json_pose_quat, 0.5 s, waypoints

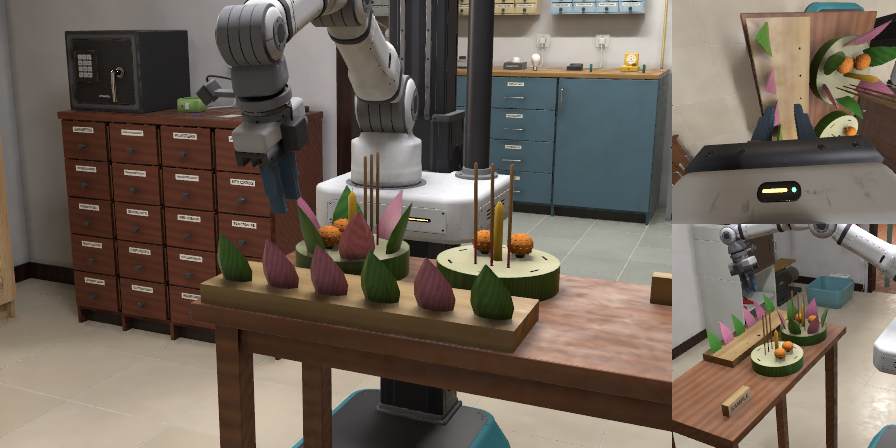R 691 121 162, -33 0 -95, -95 0 33, 28. Base. Camera 1652 672 388, -87 -43 -23, -44 90 -1
{"arm": {"position": [0.691, 0.121, 0.162], "rotation": [0.117, 0.697, -0.698, -0.116], "gripper": 0.028}, "base": [0.000, 0.000, 0.000]}

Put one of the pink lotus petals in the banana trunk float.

{"arm": {"position": [0.703, 0.099, 0.128], "rotation": [0.119, 0.697, -0.698, -0.115]}}
